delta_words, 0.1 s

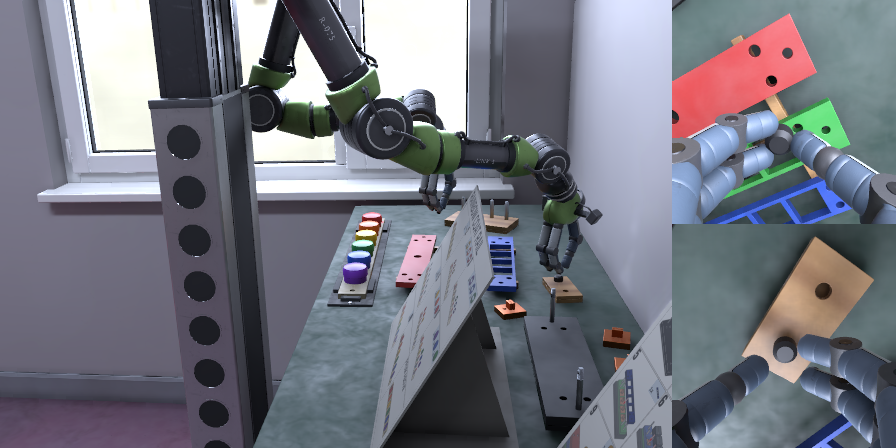R 426 502 1302, -1 100 0, -80 -1 -60, 18, tips 0 -18 145, 12 17 146, -12 17 146. L 221 439 1559, 0 100 0, 71 0 70, 9, tips 0 13 145, 12 -12 147, -12 -13 146. Base. Camera 557, -1 29 96, 100 5 0

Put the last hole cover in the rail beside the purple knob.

R down 3 open 1t500500500i500500500m500500500 L right 0 close 9t500495498i500504499m500504499 B500500500
